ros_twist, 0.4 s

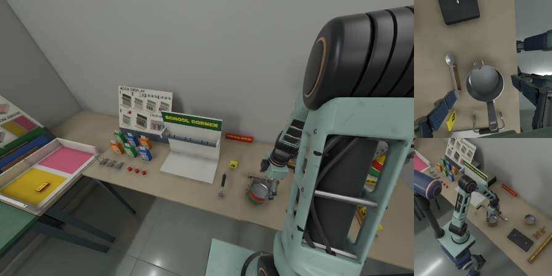R 386 -26 129, 0 0 -100, -99 -13 0, 132. Base. Camera 0 156 740, 70 19 -69, 25 -97 0

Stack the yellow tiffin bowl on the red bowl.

twist: {linear: {x: 0.129, y: -0.122, z: 0.121}, angular: {x: 0.00, y: 0.00, z: -0.26}}
gripper: {position: 0.132}
cmd_vel: {linear: {x: 0.000, y: 0.000}, angular: {z: 0.000}}
